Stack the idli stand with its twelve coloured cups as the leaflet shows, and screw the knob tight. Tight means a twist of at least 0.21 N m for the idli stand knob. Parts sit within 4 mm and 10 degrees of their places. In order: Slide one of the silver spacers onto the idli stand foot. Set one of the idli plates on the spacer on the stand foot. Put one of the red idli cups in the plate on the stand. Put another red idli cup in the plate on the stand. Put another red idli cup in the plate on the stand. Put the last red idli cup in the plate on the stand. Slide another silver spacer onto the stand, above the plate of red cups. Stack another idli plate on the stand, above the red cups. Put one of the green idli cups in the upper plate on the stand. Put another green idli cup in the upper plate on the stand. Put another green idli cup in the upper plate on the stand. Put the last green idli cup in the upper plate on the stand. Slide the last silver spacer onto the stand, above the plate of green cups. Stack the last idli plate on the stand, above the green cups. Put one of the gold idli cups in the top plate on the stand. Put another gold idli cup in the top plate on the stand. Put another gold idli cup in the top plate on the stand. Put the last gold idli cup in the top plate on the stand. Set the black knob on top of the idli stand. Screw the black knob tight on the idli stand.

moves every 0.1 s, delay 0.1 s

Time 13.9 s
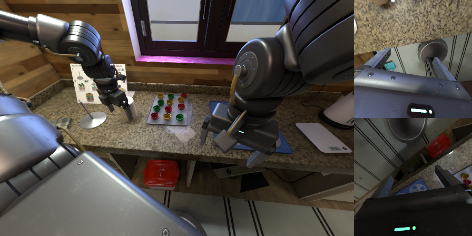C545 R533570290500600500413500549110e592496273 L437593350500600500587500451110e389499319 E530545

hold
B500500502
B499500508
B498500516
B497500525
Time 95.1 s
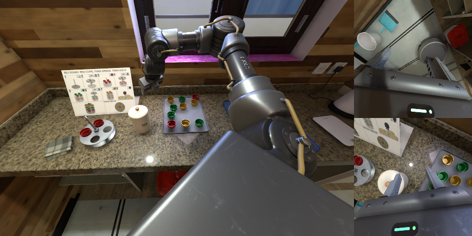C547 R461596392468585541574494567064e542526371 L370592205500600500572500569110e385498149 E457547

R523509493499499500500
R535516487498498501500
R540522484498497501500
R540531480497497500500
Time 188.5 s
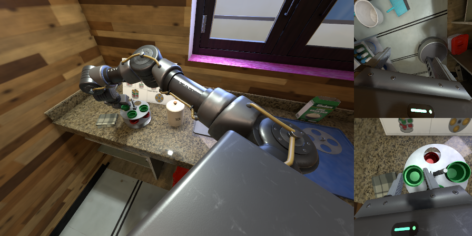C547 R420620390496582557600500507051e479542347 L370592205500600500572500569110e385498149 E457547

R501507500
hold
hold
hold
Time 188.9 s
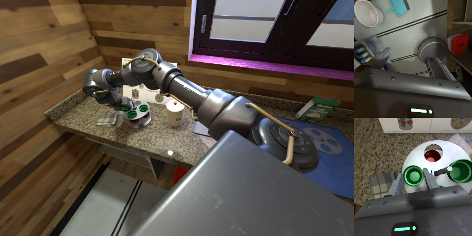C547 R421623390495582557600501507051e480544348 L370592205500600500572500569110e385498149 E457547

hold
R500500500500500500514
R500500500500500500513
hold
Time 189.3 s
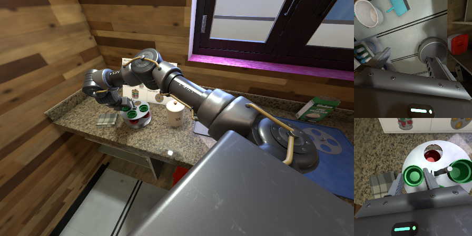C547 R421623390495582557600501507057e480544348 L370592205500600500572500569110e385498149 E457547

hold
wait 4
R496489500
R491478501
R486468505500499500500
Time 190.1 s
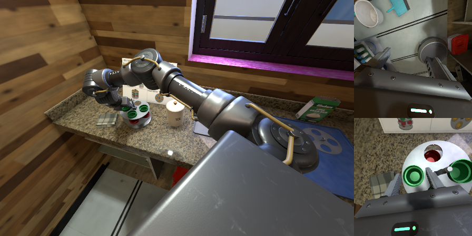C547 R420621390495582557600501507064e479543347 L370592205500600500572500569110e385498149 E457547

R487464510501498500500
R496459518502497500500
R512460525502497500500
R531467527503496500500
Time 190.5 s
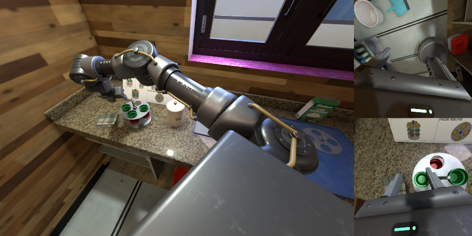C547 R416607394494581558600501509064e478537344 L370592205500600500572500569110e386498149 E457547

R544478522503496501500e550472534
R553489517502496501500e556472533
R555496514502497500500e556478528
R555500512501497500500
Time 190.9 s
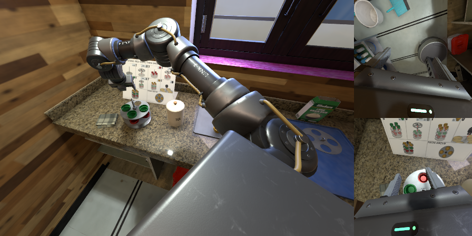C547 R431597403490579561599501515064e495525356 L370592205500600500572500569110e385498149 E457547

R554501512501497500500
R554503512501497500500
R555505511501497500500
R556505509501497500500
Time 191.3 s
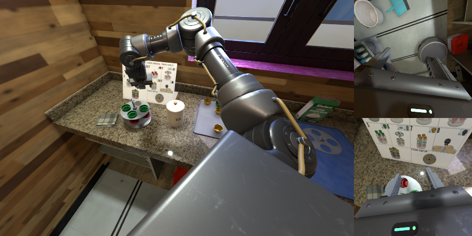C547 R454598408487577562598501519064e519522366 L370592205500600500572500569110e385498149 E457547

R557505508501497500500
R557506508501497500500
R557506508501497500500
R556508507500497500500
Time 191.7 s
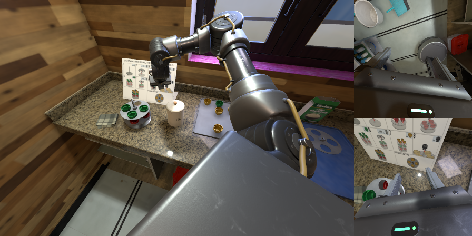C547 R477600412484576563597501524064e544524371 L370592205500600500572500569110e385498149 E457547

R555509507500497500500
R555510507501497500500
R557512506501497500500
R556513506502497500500
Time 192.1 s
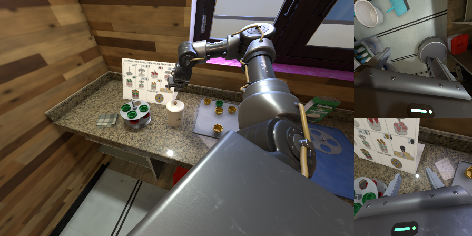C547 R500603415481576563596501528064e571532369 L370592205500600500572500569110e385498149 E457547

R556513506502497500500
R555515505503497501500
R554516504503497501500
R555517504504497501500
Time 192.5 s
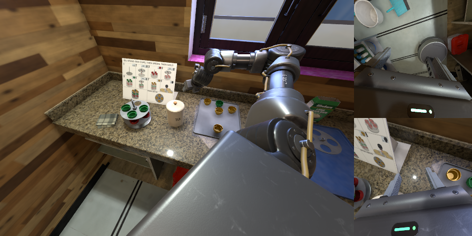C547 R522609418478574564595500533064e597545360 L370592205500600500572500569110e385498149 E457547

R554517505504498501500
R555520505504498501500e541534455
R554521506504498502500
R552523506504497502500
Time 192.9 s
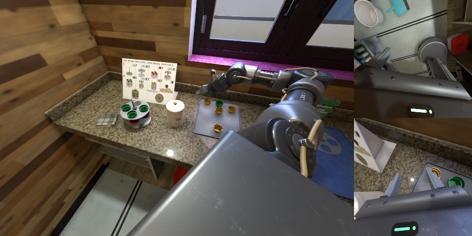C547 R545616420475570567593500536064e617558343 L370592205500600500572500569110e385498149 E457547

R552525506504497501500
R548525507503498501500e516518470
R545525507503498501500e511516476
R536521505
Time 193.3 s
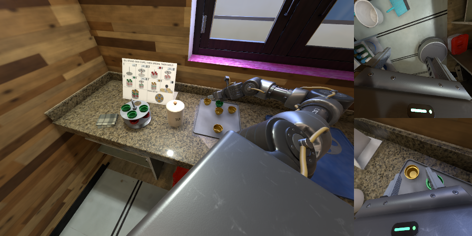C547 R566626423471566569592500539064e626567328 L370592205500600500572500569110e385498149 E457547

R525516503502499501500
R513509501
hold
hold
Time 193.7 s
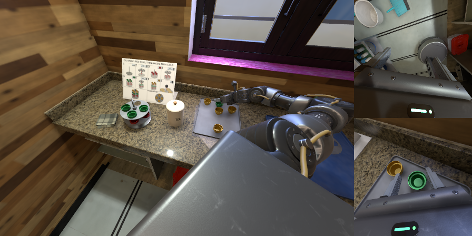C547 R577633424469564570591500541064e628570323 L369592205500600500572500569110e385498149 E457547

hold
hold
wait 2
R499500500
hold
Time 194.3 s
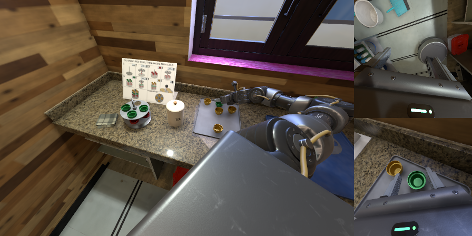C547 R577633424469564570591500540064e628570323 L370592205500600500572500569110e385498149 E457547

hold
hold
R503508500
R505516499
R504518500
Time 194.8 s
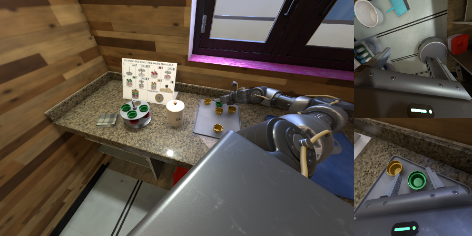C547 R577634424469564570591500541064e628570323 L370592205500600500572500569110e385498149 E457547

R502514500e498505502
R500508500e498506501
hold
hold
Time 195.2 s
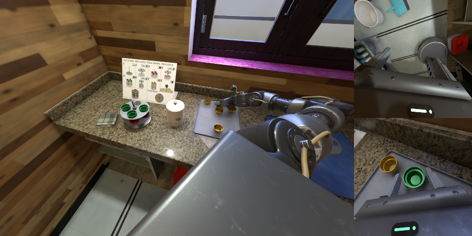C547 R578640424469564570591500540064e628572324 L370592205500600500572500569110e385498149 E457547

hold
hold
R500500500500500500460
R500500500500500499460
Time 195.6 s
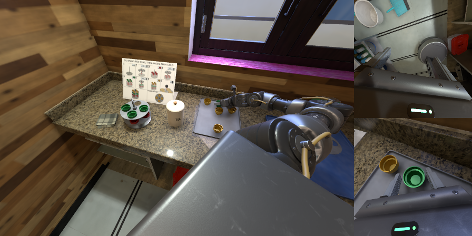C547 R578640424469564570591500540064e627573324 L370592205500600500572500569110e385498149 E457547

R500500500500500499460
R500500500500500500490
R501500500500500500490
R501500500500500500490
hold
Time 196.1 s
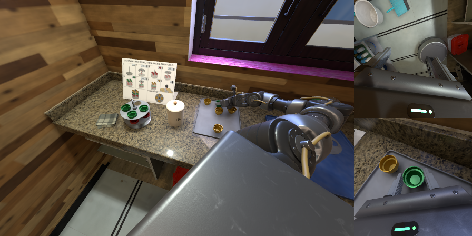C547 R579640424469564570591500540051e628572324 L370592205500600500572500569110e385498149 E457547

hold
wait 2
R500487500
R499474500
R495469499500499500500
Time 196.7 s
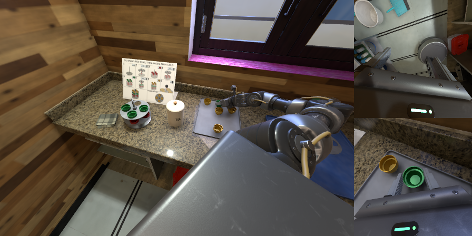C547 R579639424469564570591500540051e628572323 L370592205500600500572500569110e385498149 E457547

R490472499500498500500e502496498
R483478499500496500500
R480485500500496500500
R484493500
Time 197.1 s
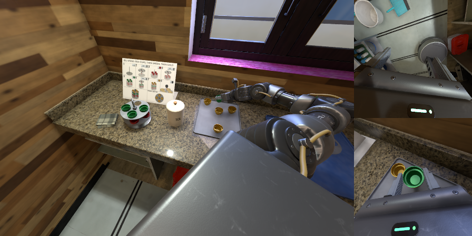C547 R575627424467564569590500543051e629569323 L370592205500600500572500569110e385498149 E457547

R494498500499499500500
hold
hold
hold
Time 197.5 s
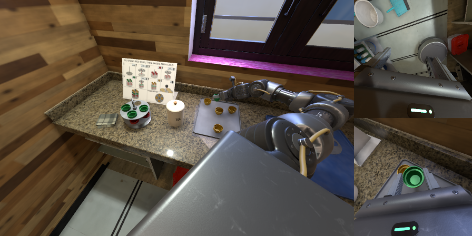C547 R571625424466565568589500545051e628568325 L370592205500600500572500569110e385498149 E457547

R487495500501497500500
R472489499500495500500
R458484499500492500500
R450481498500490500500e488489523
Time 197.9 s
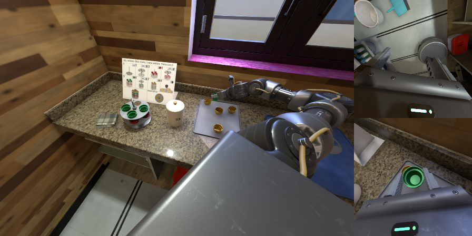C547 R566623424463564567588500548051e627567327 L369592205500600500572500569110e385498149 E457547

R445479498500489500500e484488527
R444478499499489500500e482486529
R445479498499488500500
R445480497500487500500
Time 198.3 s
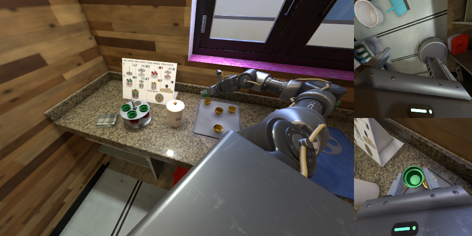C547 R545615423454565561580500560051e621561337 L370592205500600500572500569110e385498149 E457547

R444482496500486501500
R444485496501486501500
R443486497501486501500
R442487498501486501500
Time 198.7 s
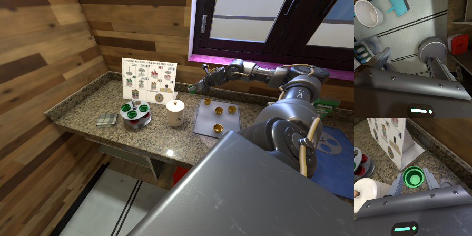C547 R522608421443564551567500575051e611554349 L370592205500600500572500569110e385498149 E457547

R443488497501487502500
R442490494501487502500
R442491491501487502500
R443494489501487501500
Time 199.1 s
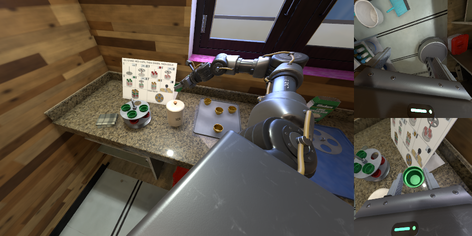C547 R498603420433563540551500586051e597547360 L370592205500600500572500569110e385498149 E457547

R446498488500487500500
R446501486500487500500e458491518
R446504485500487500500e456490516
R445507485500486500500
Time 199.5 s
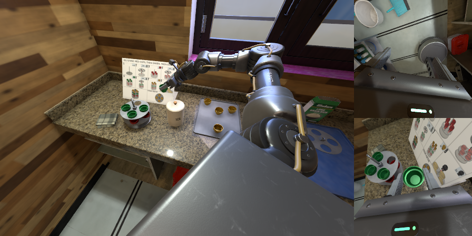C547 R475602415426562527534500594051e580543368 L370592205500600500572500569110e385498149 E457547

R445509484500486499500
R446510483500487498500
R446512483500488499500
R449513484500489499500
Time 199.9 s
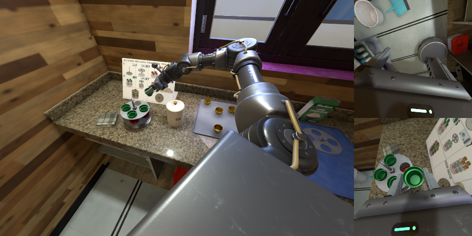C547 R452606408424563512515500599051e560542373 L370592205500600500572500569110e385498149 E457547

R460512487500492499500
R471509491500494500500
R486505496
R496501499
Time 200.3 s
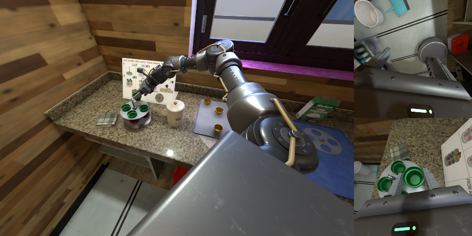C547 R435611402423564502502500600051e543545375 L370592205500600500572500569110e386498149 E457547

hold
hold
hold
R500507500
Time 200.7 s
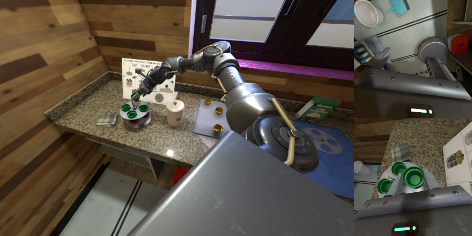C547 R433611402423564501502500600051e541545375 L370592205500600500572500569110e385498149 E457547

R500514500
R501521499
R501523499
R501521500
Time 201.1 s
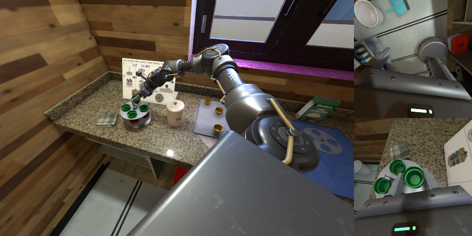C547 R433616402423564501502500600051e540548375 L370592205500600500572500569110e385498149 E457547

R500514500
R500507500
hold
hold
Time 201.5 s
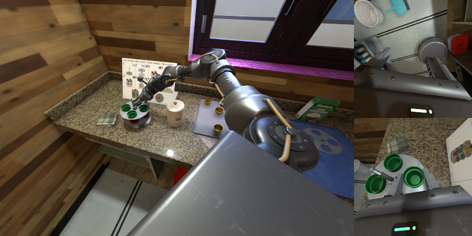C547 R433622402423564501502500600051e539552375 L370592205500600500572500569110e385498149 E457547

hold
hold
R500500500500500500514
R500500500500500500513
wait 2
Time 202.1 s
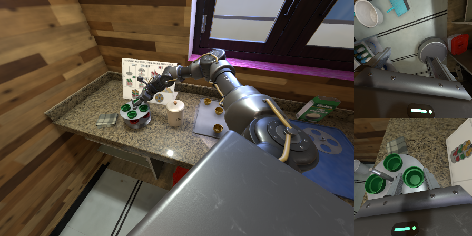C547 R433622402423564501502500600060e539552375 L370592205500600500572500569110e385498149 E457547

hold
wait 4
R503488502
R506477505e507483500
R514471510500504501500
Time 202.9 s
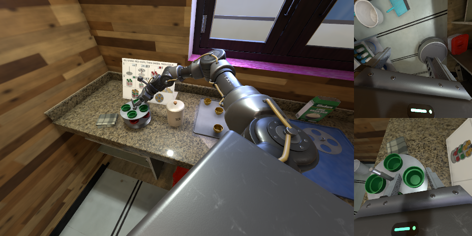C547 R434621402423564501502500600064e540551375 L370592205500600500572500569110e385498149 E457547

R524472513500507501500
R536473514501512503500
R546472512501516504500
R554475508501519505500
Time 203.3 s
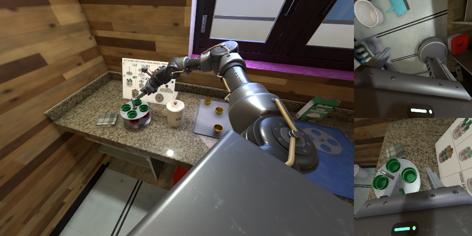C547 R443609407422562509511500599064e551544375 L370592205500600500572500569110e386498149 E457547

R555476506501519505500
R556483503501519505500
R558487503501519504500
R559490502502519504500
